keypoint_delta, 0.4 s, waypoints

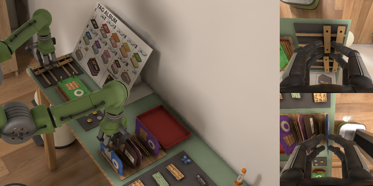R -11 1115 884, 0 100 0, -81 0 -59, 8, tips 18 -12 146, 18 12 146, -18 12 146, -18 -12 146. L -333 1201 1392, 0 100 0, -59 0 81, 20, tips 18 19 147, 18 -18 147, -18 -18 147, -18 18 147. Base. Camera 1239, 5 70 72, 100 -8 0

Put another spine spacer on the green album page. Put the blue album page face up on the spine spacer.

R495530498496500497504500502t500501500i500500500m500499500r500500500 L502522498494501500503500495t500502500i500497500m500498500r500503500 B500500500
